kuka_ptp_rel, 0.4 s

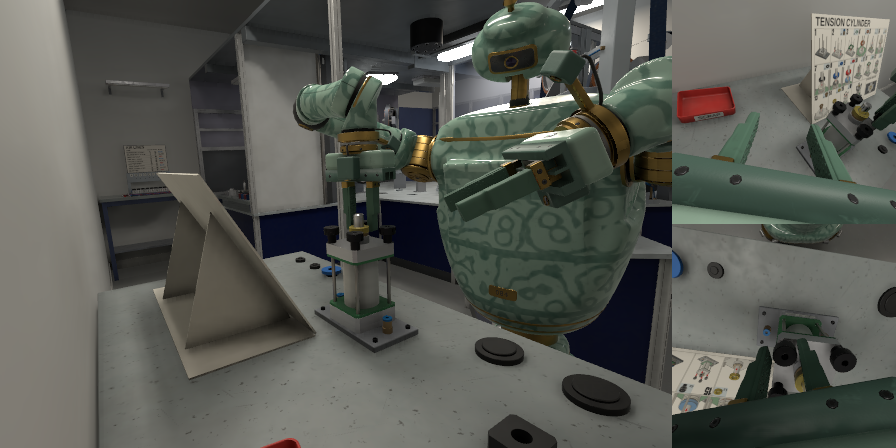R joints 131 31 -105 108 -97 100 -152, 464 -111 1014, 0 1 -100, -23 97 1, 31. L joints 88 60 -64 128 82 -52 -139, 537 118 1071, 61 -66 -43, -74 -68 0, 56. Torso joints 236. Base. Camera 893 317 1125, -64 -74 -18, -75 66 -5

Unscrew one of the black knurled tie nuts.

R: PTP_REL {A1 -0.16, A2 0.27, A3 1.11, A4 0.12, A5 -0.80, A6 0.98, A7 48.56}
L: PTP_REL {A1 0.52, A2 0.07, A3 0.18, A4 0.13, A5 0.50, A6 -0.34, A7 0.16}
SET_torso({t1 -2.7})
